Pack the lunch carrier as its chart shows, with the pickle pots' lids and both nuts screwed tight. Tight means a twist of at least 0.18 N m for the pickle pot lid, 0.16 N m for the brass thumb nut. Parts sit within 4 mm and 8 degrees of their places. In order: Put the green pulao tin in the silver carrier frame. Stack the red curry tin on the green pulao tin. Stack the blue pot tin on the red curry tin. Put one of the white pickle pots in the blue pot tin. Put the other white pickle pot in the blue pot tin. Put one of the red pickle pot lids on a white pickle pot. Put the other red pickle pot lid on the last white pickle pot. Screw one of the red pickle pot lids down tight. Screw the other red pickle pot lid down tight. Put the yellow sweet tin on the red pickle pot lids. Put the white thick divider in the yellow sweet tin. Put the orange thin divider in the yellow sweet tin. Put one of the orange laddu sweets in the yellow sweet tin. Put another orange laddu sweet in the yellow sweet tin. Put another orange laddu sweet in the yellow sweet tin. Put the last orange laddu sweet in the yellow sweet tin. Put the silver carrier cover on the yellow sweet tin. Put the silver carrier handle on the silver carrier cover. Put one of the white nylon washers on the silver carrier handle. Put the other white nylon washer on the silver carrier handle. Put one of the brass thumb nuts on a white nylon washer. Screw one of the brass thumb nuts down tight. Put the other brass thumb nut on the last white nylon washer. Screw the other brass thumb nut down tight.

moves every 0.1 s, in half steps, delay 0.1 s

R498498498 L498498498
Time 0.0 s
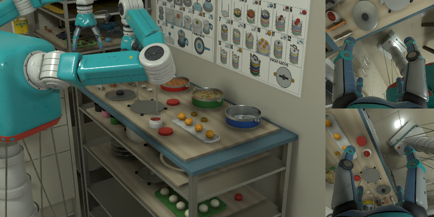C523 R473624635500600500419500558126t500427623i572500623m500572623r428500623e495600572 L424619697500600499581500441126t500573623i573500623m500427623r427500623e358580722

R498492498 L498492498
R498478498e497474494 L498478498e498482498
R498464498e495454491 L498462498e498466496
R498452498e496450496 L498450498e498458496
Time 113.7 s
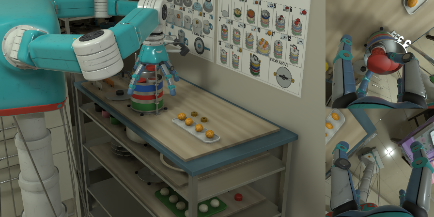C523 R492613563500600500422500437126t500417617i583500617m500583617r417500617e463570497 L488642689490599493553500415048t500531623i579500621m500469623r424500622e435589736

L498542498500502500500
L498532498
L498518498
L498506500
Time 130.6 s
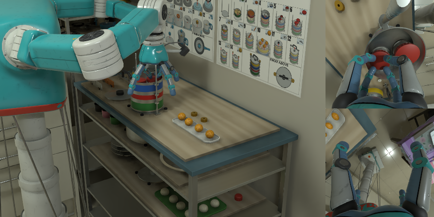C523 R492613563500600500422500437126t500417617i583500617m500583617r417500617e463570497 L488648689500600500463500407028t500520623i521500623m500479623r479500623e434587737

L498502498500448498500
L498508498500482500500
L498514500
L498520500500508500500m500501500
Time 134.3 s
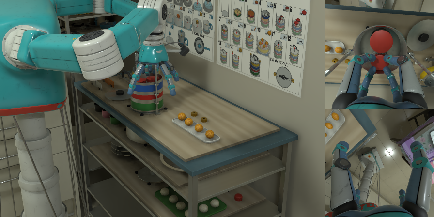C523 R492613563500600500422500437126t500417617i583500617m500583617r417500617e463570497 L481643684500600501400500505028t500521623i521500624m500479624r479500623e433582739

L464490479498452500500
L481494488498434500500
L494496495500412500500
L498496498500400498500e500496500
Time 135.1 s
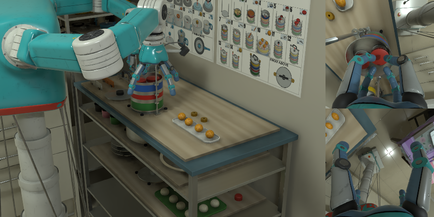C523 R492613563500600500422500437126t500417617i583500617m500583617r417500617e463570496 L475642680500600500464500407028t500521623i521500624m500479624r479500623e432582739

L498496500500398498500
L498496500500398500500
L498496500500398500500
L498496500500398498500
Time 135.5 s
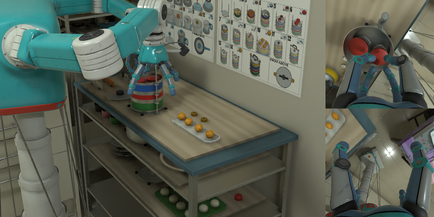C523 R492613563500600500422500437126t500417617i583500617m500583617r417500617e463570496 L475642680500600500539500408028t500521623i521500624m500479624r479500623e432583739

L498498498500398498500
L498498498500398500500e500500500
L500496500500398500500
L500496500500398498500
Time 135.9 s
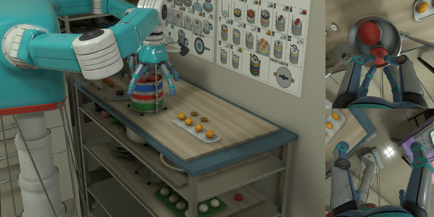C523 R492613563500600500422500437126t500417617i583500617m500583617r417500617e463570496 L475642680500600500593500462028t500521623i521500624m500479624r479500623e432584739

L498498500500398498500
L498496500500396498500
L498496500500398498500
L498496500498398500500e498498504
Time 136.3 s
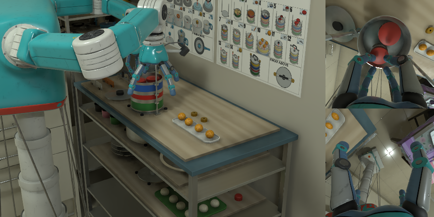C523 R492613563500600500422500437126t500417617i583500617m500583617r417500617e463570496 L475642680500600501592499538028t500521623i521500624m500479624r479500623e432585739

L498496500498398500500
L500496500500398500500
L498496500500398498500
L498496500500398498500
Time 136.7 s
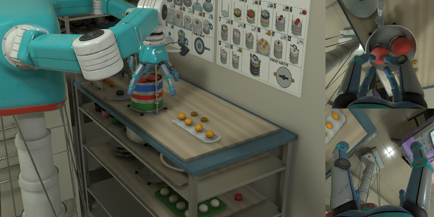C523 R492613563500600500422500437126t500417617i583500617m500583617r417500617e463570497 L475642680500600500539500592028t500521623i521500624m500479624r479500623e432585739

L498496500500406500500
L498496500500440500500
hold
hold
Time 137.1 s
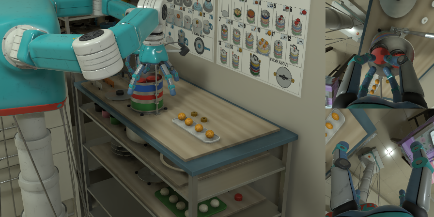C523 R492613563500600500422500437126t500417617i583500617m500583617r417500617e463570497 L475642680500600500485500599028t500521623i521500624m500479624r479500623e432586739

L498498500500500500500
hold
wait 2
L500510500500490500500
L500522502500482500500
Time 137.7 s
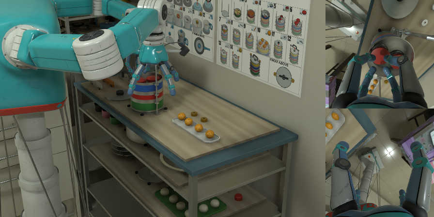C523 R492613563500600500422500437126t500417617i583500617m500583617r417500617e463570496 L475642680500600500484500599028t500521623i521500624m500479624r479500623e432587739

L500524504500484500500
L500520502500490500500
L498518500500494500500
L498514500500506500500
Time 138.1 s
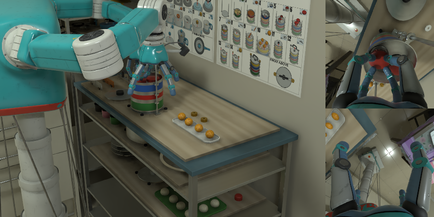C523 R492613563500600500422500437126t500417617i583500617m500583617r417500617e463570496 L475648681500600500473500596028t500521623i521500623m500480623r479500623e432589739

L498514502500546500500
L498514502500586502500
L498512502500604502500i499500500
L498512502502610500500
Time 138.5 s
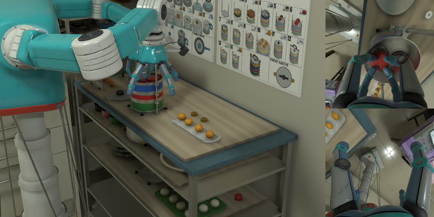C523 R492613562500600500422500437126t500417617i583500617m500583617r417500617e463570496 L475648681500600500516500599027t500521623i521500623m500480623r479500623e432589739

L498512502502610500500r501500500
L500512502500612502500
L500512502500612502500
L500512502502610500500
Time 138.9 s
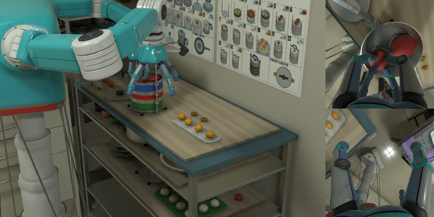C523 R492613562500600500422500437126t500417617i583500617m500583617r417500617e463570497 L475648681500600499584501555027t500520623i521500623m500480623r479500623e432587739

L500510502502610500500m500499501
L500510502500610500500i499500501r500500501
L500510504500610500500r500500501e500494500
L500510504500612500500i500500501e500494500
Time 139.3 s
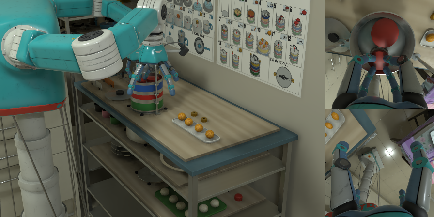C523 R492613562500600500422500437126t500417617i583500617m500583617r417500617e463570496 L475648681500600500597500476027t500520623i520500623m500479623r480500623e432586739

L502510502500612500500e500498500
L502510502500610500500e502498498
L502510502500610500500
L502510502500612500500i501500501
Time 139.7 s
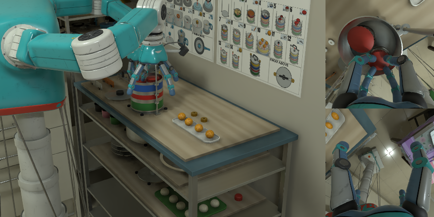C523 R492613563500600500422500437126t500417617i583500617m500583617r417500617e463570497 L475648681500600500548500412027t500520623i519500623m500479623r480500623e432584739

R502496500 L502510502500612500500i502500501
L502508502500610500500r500500501
L502508500500610500500
L502508500500612500500i503500501r500500501
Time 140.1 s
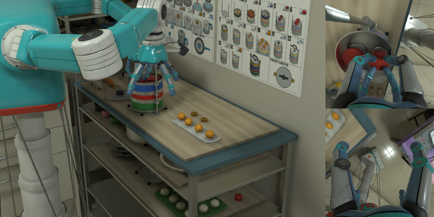C523 R492612562500600500422500437126t500417617i583500617m500583617r417500617e463570497 L475648681500600500467500406027t500520623i519500623m500480623r479500623e433583739

L502508500500610500500
L502508500500610500500i504500501
L502508500500610500500
L500508500500610500500
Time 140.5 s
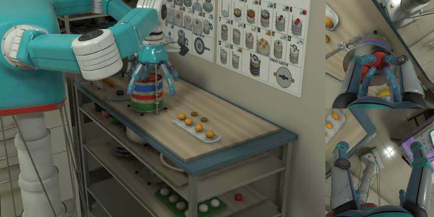C523 R492612562500600500422500437126t500417617i583500617m500583617r417500617e463570497 L475648681500600501408500461027t500520623i519500623m500480623r479500623e433582739

L500508500500610500500i504500501
L500508500500612502500
L500506500500612502500i505500501
L500506500500604502500
